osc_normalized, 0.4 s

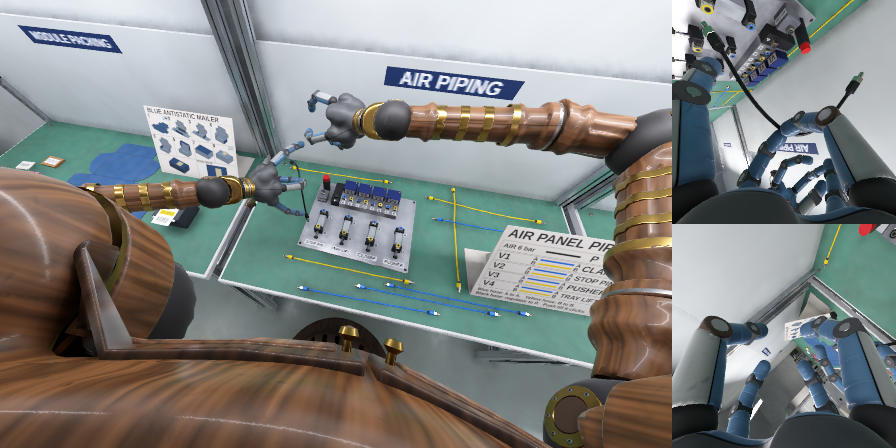R 685 219 427, 48 74 -48, -87 46 -16, 69, tips 0 -44 178, 45 0 179, 0 44 179, -45 0 179. L 570 267 275, 70 -53 -48, 36 84 -40, 0, tips 0 7 164, 115 0 177, -2 -10 164, -116 0 177. Base. Camera 101 20 871, 49 13 -86, 25 -97 0

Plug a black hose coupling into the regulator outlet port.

[-0.016, -0.023, -0.025, 0.000, 0.000, 0.000, 0.29, 0.000, 0.000, 0.000, 0.000, 0.000, 0.000, 0.000, 0.000, 0.000, 0.000, 0.000, 0.000, 0.003, 0.000, -0.019, 0.000, 0.000, 0.000, 1.00, 0.000, 0.000, 0.000, 0.000, 0.000, 0.000, 0.000, 0.000, 0.000, 0.000, 0.000, 0.000, 0.000, -0.001, -0.001]
